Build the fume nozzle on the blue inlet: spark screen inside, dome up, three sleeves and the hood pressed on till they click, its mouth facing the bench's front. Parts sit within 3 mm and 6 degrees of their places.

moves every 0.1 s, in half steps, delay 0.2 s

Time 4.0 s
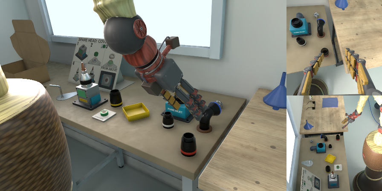C525 R522575392545582534570491430068e451420369

R549520596492494514500
R541518589493494512500
R538514579492494510500
R533512570492494510500
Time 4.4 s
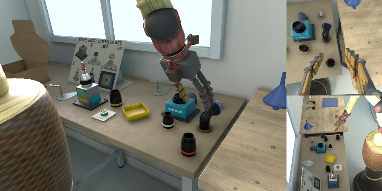C525 R533580413534589530575494434068e463423383

R530510563495496509500
R528510556495496509500
R528508556495496507500
R528510560493496506500
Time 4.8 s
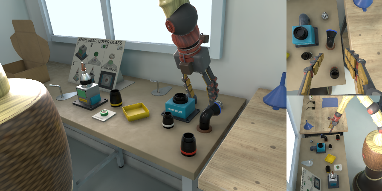C525 R540584428526593526577497437068e472426395

R531512565493496508500
R535512571492496510500
R540516580489496511500
R545520590488494510500
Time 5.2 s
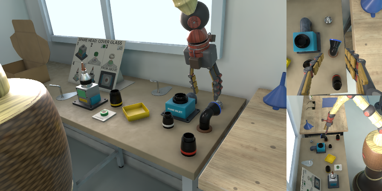C525 R547587441519596522580498440068e476433404

R548524593488494510500
R543528589488494510500
R535536576488496508500
R527542558492496505500
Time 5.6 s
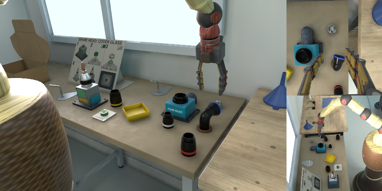C525 R557593460509599513582500443068e482448416

R519546535
R511538521
R503520508
R497504501
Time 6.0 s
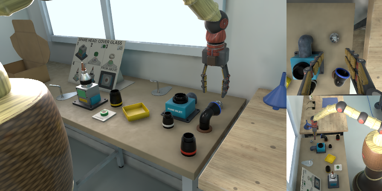C525 R564602471504600507583500445068e486467425

R496494499501500498500
R496496499
hold
R500500500
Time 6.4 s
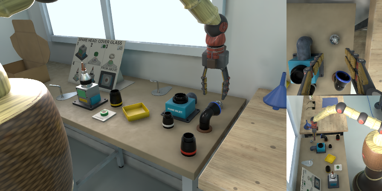C525 R564604472505600507584500445068e487470426

R505506508
R511516515
R515528523
R517532524
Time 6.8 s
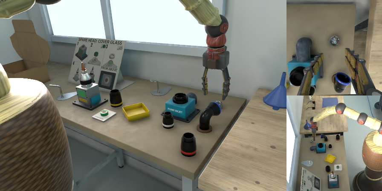C525 R565606473505600508584500445068e487471426

R517532524
R516530521
R511528517
R505526510
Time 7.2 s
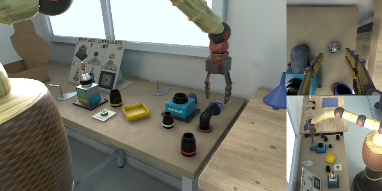C525 R570613478505600507583500445068e489484429

R502522505
R499518502
hold
hold
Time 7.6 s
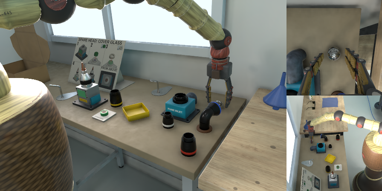C525 R571620480505600507583500445068e490494430

hold
R494496498
hold
R494500498
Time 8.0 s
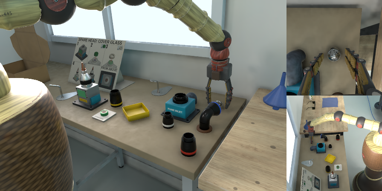C525 R571620480505600507583500445068e490495430

R494500498500500500460
R494500498500500500460
R496496499501500498460
hold
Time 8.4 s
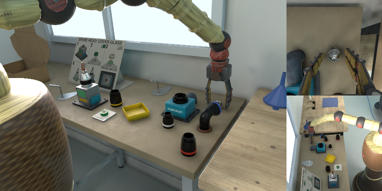C525 R571621480505600507583500445068e490495430

R495494496500500500460
R495496496500500500465
R496496499
hold
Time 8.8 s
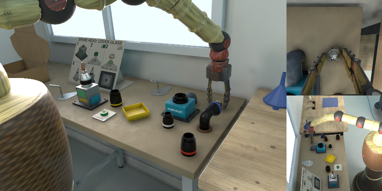C525 R571621480505600507583500445049e490495430

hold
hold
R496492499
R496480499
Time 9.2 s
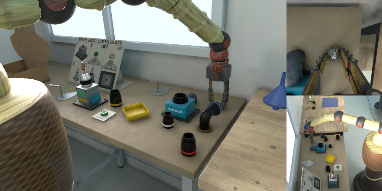C525 R571621480505600508583500445042e490495430

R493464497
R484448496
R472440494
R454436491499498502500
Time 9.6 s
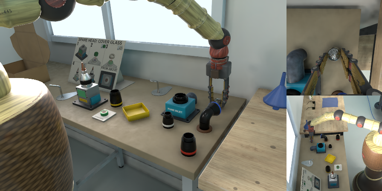C525 R570617480506600508583499445043e489491430

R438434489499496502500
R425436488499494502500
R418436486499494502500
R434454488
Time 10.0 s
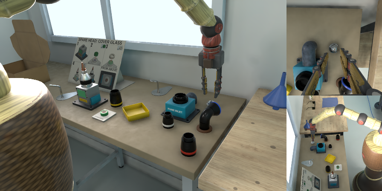C525 R561604479506599508584499447034e486472430

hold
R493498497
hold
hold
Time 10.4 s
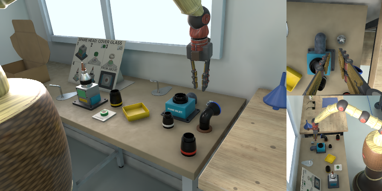C525 R550597477505600508586500448026e480457429

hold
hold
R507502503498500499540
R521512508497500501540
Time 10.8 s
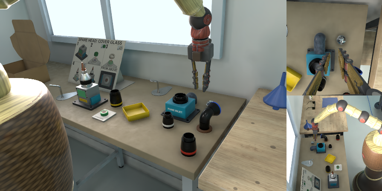C525 R551597477505600508586500448026e480458429

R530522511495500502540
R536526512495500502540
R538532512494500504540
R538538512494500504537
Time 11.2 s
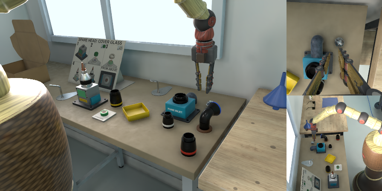C525 R556601479503600505586500448028e482464431

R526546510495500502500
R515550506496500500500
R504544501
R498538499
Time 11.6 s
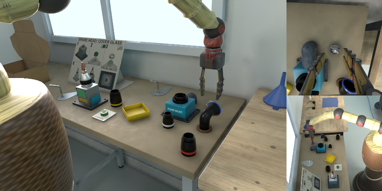C525 R563611482500600500586501448061e486483433

R496528499
R496522499
R498510499
hold
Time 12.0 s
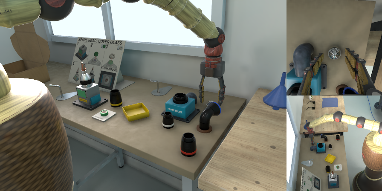C525 R564619482500600500586500448068e487493434

hold
hold
hold
hold
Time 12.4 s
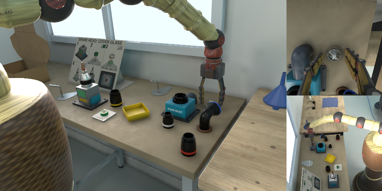C525 R564620482500600500586500448068e487494434

R495494496
R493492495
hold
R493494497
hold
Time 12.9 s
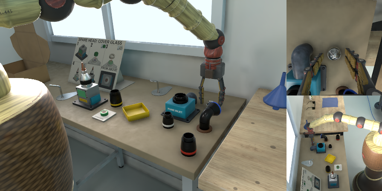C525 R564620482500600500586500448068e487493434

hold
R500498500
R504502501500500500460
R502502501500500500460
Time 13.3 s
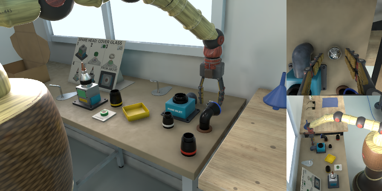C525 R563620481500600500586500448068e487493434

R498498499500500500460
hold
R494494498501500498460
hold
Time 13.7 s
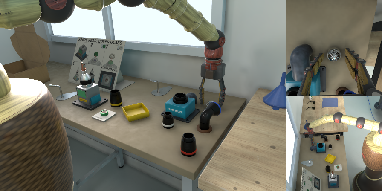C525 R564621482500600500586500448066e488496434

hold
hold
hold
hold
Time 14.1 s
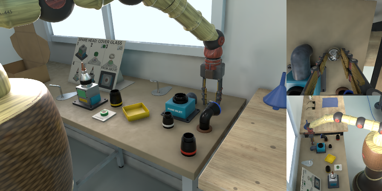C525 R564621482501600500586500448043e487495434

R497492497
R497480497
R496462499
R490442498
